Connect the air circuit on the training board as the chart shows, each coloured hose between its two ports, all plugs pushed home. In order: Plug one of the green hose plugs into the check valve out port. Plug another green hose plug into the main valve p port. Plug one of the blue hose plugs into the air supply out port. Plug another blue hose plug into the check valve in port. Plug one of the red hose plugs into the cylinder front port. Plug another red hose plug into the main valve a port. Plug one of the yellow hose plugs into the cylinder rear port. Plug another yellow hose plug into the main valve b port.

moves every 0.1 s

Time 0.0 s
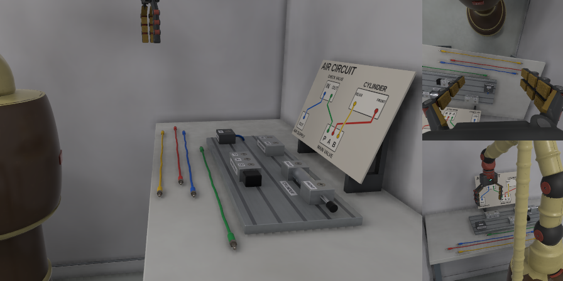C517 R459508519499600501470498595132e377387478

R499499499500500500460
R504504497500499500460
R511512495500498500460
R518521493501494500500
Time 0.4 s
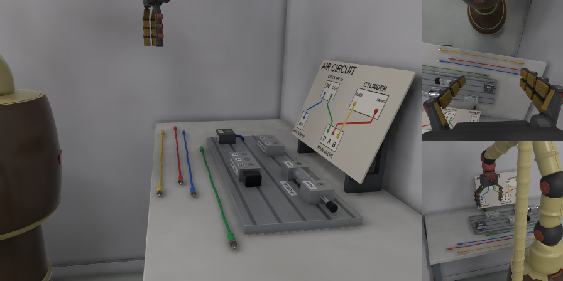C517 R462512518499600501468498595127e379388479

R520527494502489499460
R520529493502484498460
R518527493502481498460
R517525493502480498460
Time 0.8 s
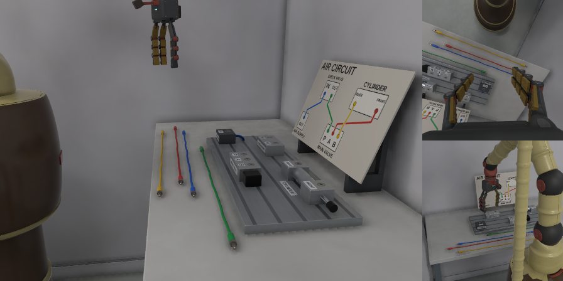C517 R470523515499600504447496585092e389392482

R517524493502480498460
R517524494502480498460
R518525494502480498460
R517525493502480498460
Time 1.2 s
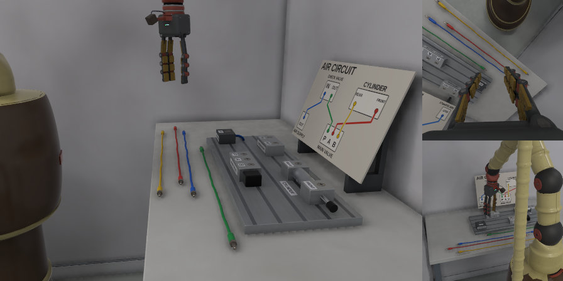C517 R477534513499600506426495567055e399397483

R517525493502480498468
R517525493502481498500
R517526494502481498500
R516527494502480498500
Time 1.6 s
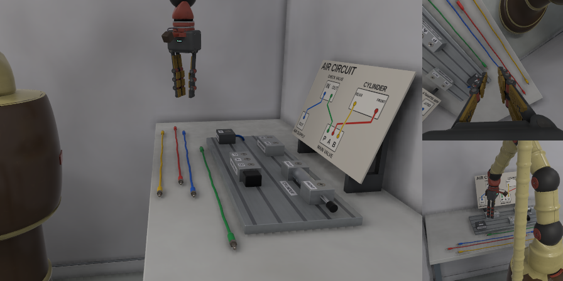C517 R484545511499600509410495544028e409403484

R515527493502480498500
R514527494503480498500
R515527495503480498500
R513528496502481498500
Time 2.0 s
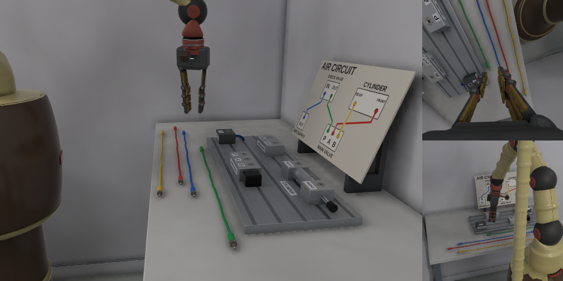C517 R490555509498599511402496521028e419411483

R512529497502481498500
R510530498502481498500
R510531499502482498500
R507530501501487498500
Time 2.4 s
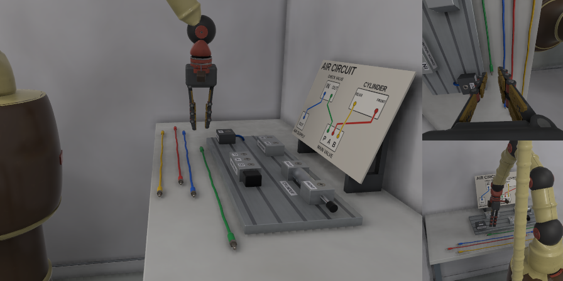C517 R495570508496599513400497492028e428420484

R504528502
R501520502501498499500
hold
hold
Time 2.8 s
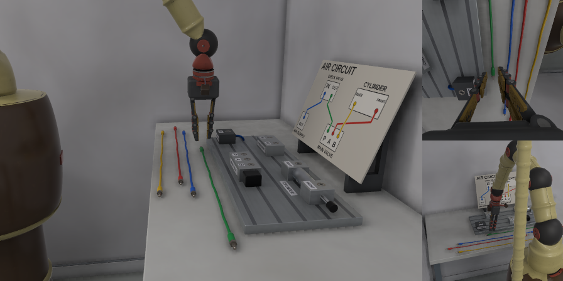C517 R496577509496599514401498488028e433426485

hold
hold
R499499499
hold
R499498499
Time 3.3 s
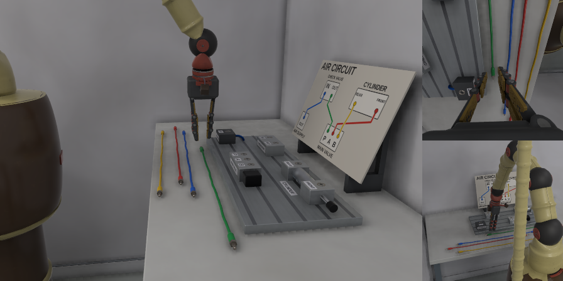C517 R496577509497599514401498488028e433426485

R498497499
hold
hold
hold
R498506500
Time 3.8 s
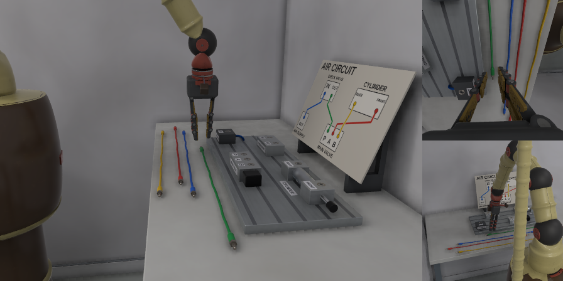C517 R495576509497599514401498488028e433426485

R497513501
R496519502499500500500
R497518503
R498516502
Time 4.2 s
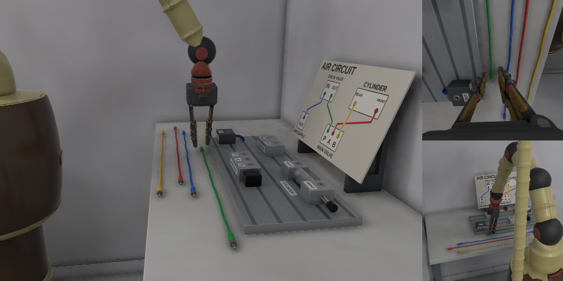C517 R495583510496599513401498488028e435430486

R499513501
R500509500
R499506500
R499503500
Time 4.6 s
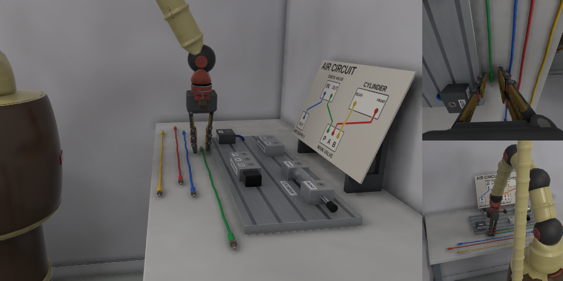C517 R495588510497599513401498488028e437433487

R499500500
hold
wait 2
R499499499500501500472
R499500499
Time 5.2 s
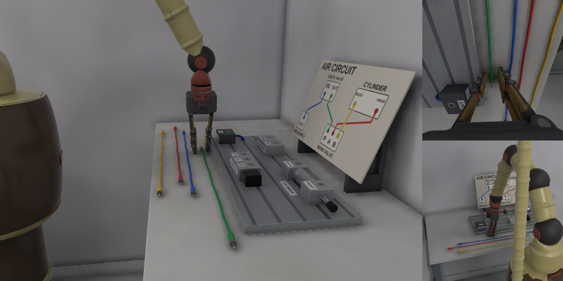C517 R494589511497599513401498489028e437433487

hold
R499500499
hold
hold
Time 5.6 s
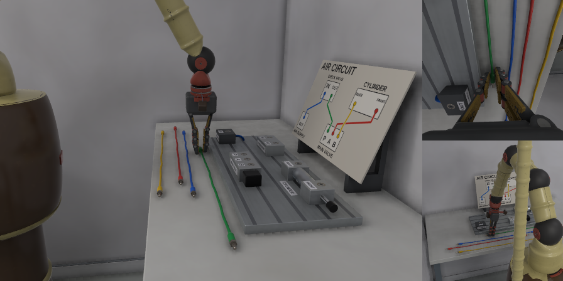C517 R494589510497599513401498489013e438434487

hold
hold
hold
R500497500
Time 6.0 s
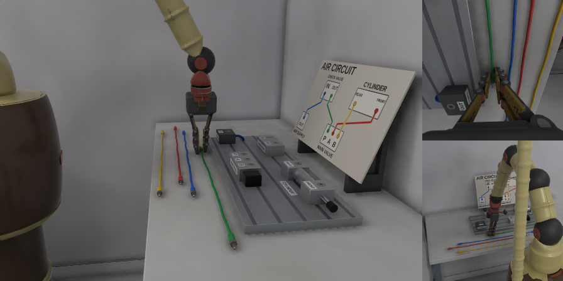C517 R494589510497599513401498489012e438434487

R499486499
R498471499500499499500
R494457499497497497500
R490451501494495495500
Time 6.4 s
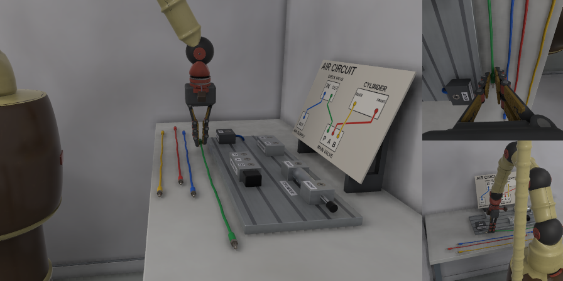C517 R494580510498599512401500487011e432427486

R485453502490493492500
R481459502487491490500
R474467503485490489500
R468473504485490489500
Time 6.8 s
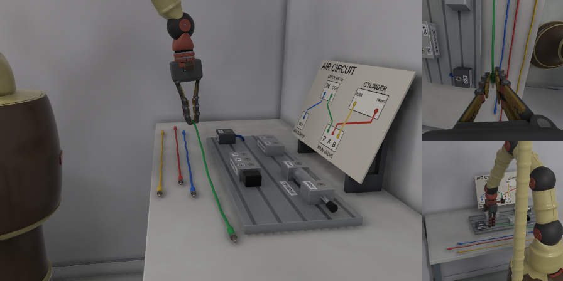C517 R486564511511599496404510476011e417412490

R463479505485490489500
R463484505485490489500
R475489508485490488500
R493493510486490488500
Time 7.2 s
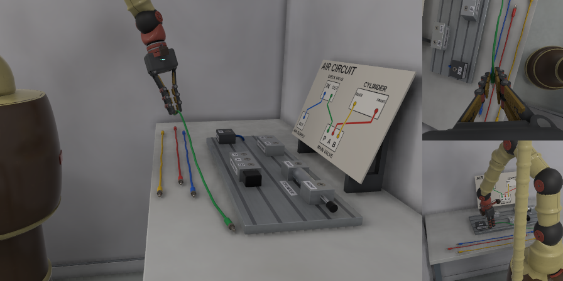C517 R473557514528594479410518460011e400407496

R514496505486490489500
R529499498486490489500
R536500492487489488500
R536500489487489487500
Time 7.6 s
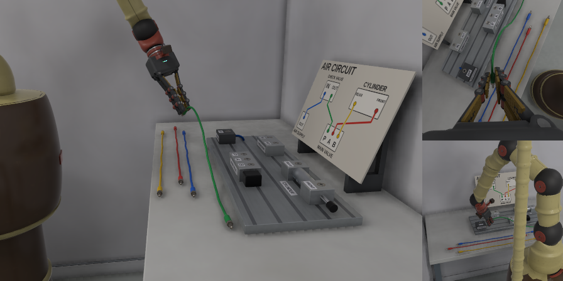C517 R481557515543585468418521446011e401414501

R536499488486489487500
R536499488486490487500
R536500488486490488500
R535501487486490488500
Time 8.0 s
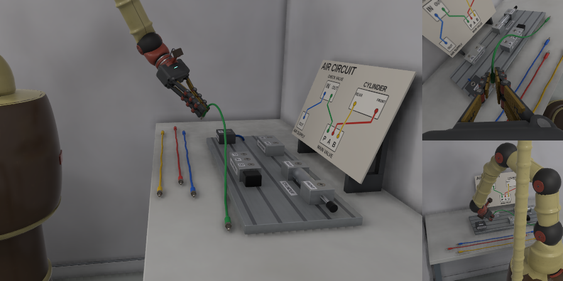C517 R498557510562567460432521429011e406423504

R535501486486489488500
R536501485486489487500
R537501486486489487500
R537503487486490487500
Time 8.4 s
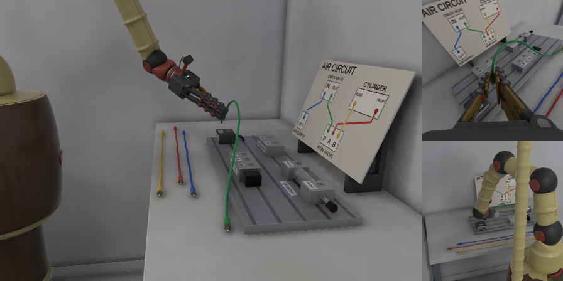C517 R513558505578547459447515417011e413434504

R537504486486490488500
R537504484486490488500
R538505484486489488500
R539507483486490488500
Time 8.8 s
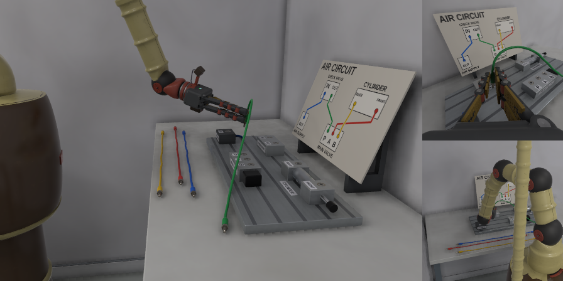C517 R526560500588529462459507409011e423448502

R541509483488492491500
R542511484492494494500
R535511486496497497500
R524513488
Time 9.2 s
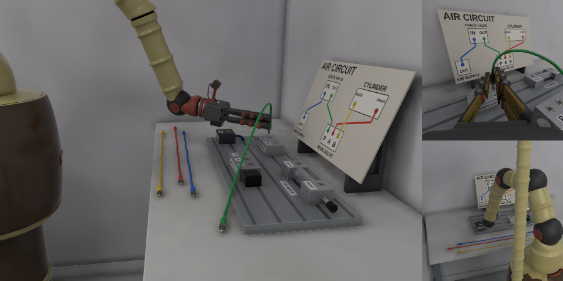C517 R545565494594513468468498405011e433462498

R512507492
R504502495500500500500
hold
hold
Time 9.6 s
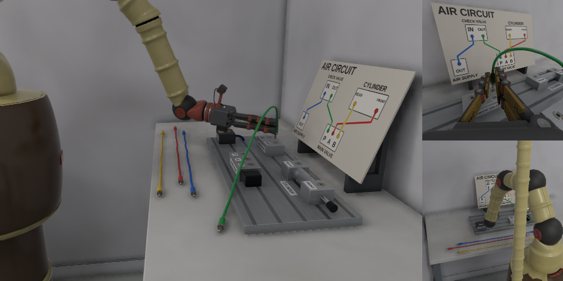C517 R548567493594513469469498405011e435465496

hold
hold
hold
hold
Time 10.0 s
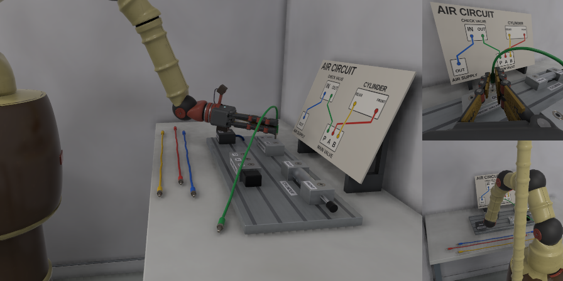C517 R548567492594513468469498405011e435465496

hold
hold
hold
hold
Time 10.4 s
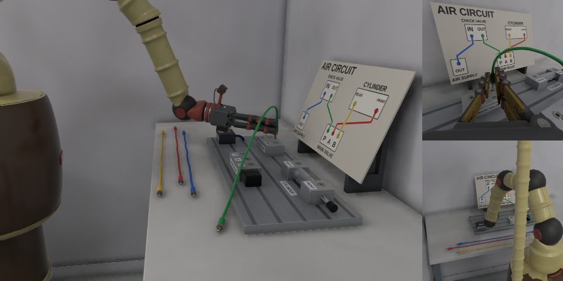C517 R548567492594513469469498405011e435465496

hold
hold
R500502500
R500505501
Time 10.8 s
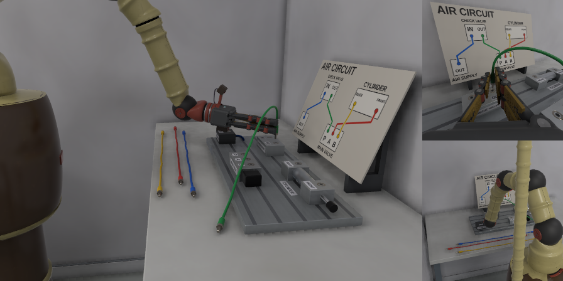C517 R548568492594513469469498405011e435466497

R500507501
R499505500
R499504499
R499504498
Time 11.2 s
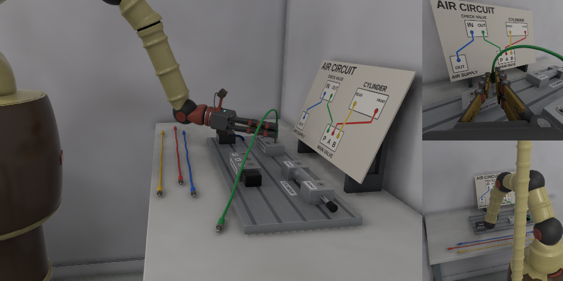C517 R548570493594513468469498405011e436468497

R498505498
R498507498
hold
hold
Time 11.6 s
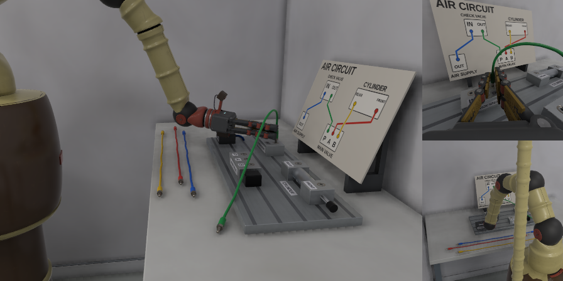C517 R548572493594512468468498405011e437470497

hold
hold
R498502500
R498504500
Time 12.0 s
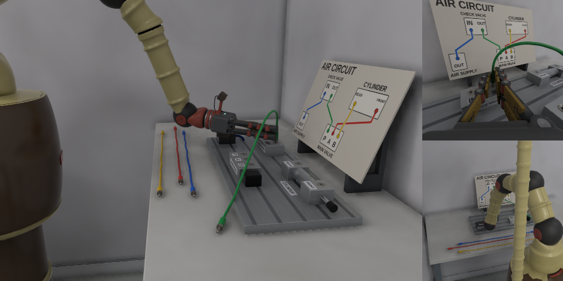C517 R548572493594512468468498405011e437470497

R498507500
R498510499
R499511499
R499512499
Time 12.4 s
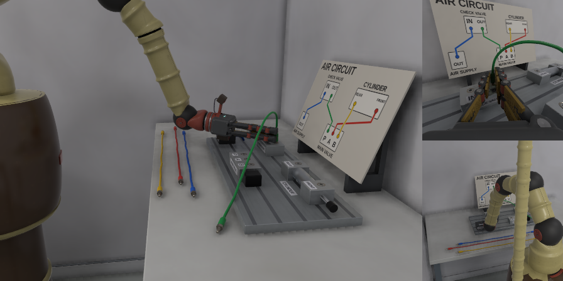C517 R548574493594511468468497405011e437473498

R499509500
R498509500
hold
R497509499
R498506499
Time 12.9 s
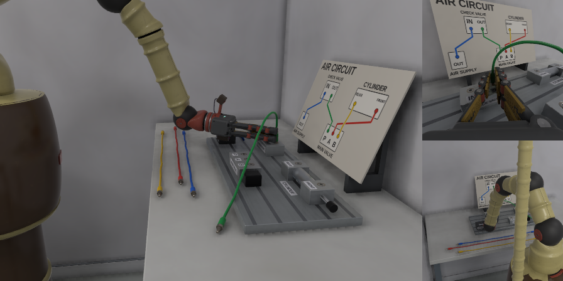C517 R548574493594511468468497405011e437474498

R498502500
R498500500
R498499500
R498498500
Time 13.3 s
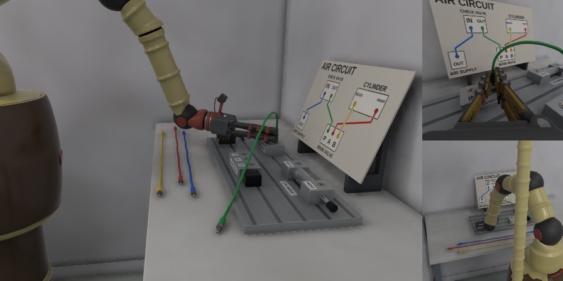C517 R549574493594512468468497405011e437472498

hold
hold
R498499500501499500514
R498499500501499500512
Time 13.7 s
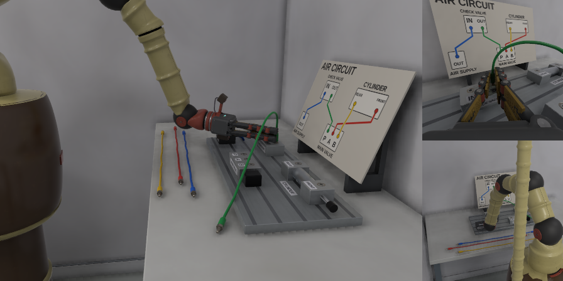C517 R549574493594512469469498405011e437472497

hold
R498498500500500501500
hold
R500498499
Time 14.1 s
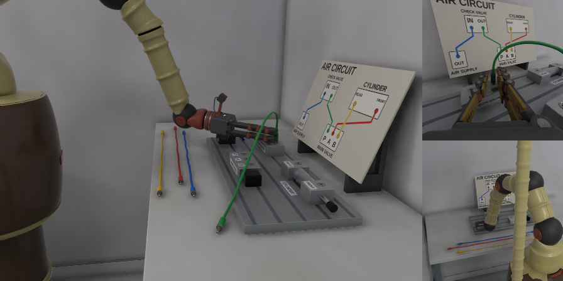C517 R548574493594513469469497405024e437471497

R493498501
R482495504
R468492508501500500500
R457489511
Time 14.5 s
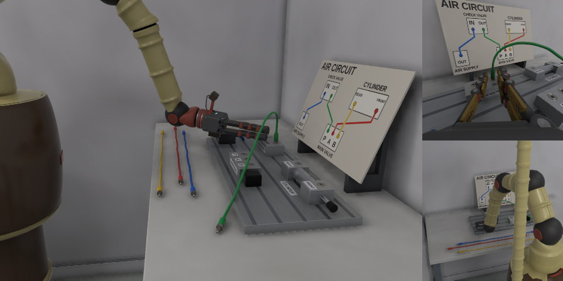C517 R540572496594514469469498405024e434468499

R452487513509502499500
R451486513521507498500
R455485510532512497500
R459486503536517496500
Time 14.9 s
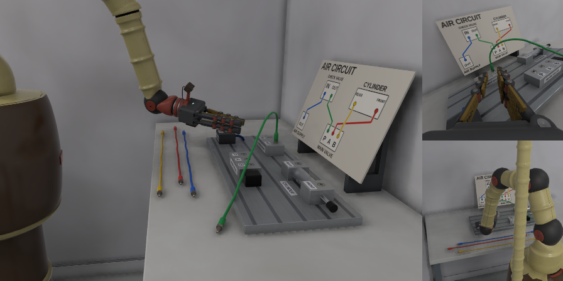C517 R521567501591521465460527413024e423457505

R464487492536520496500
R468489481534523496500
R474489473531525496500
R481490469528526496500
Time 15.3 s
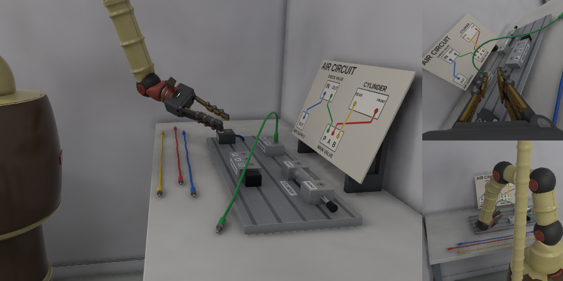C517 R509563494580535451441563449024e415446504

R487492467526527495500
R492493465525528494500
R494495464524529494500
R497494464523529493500
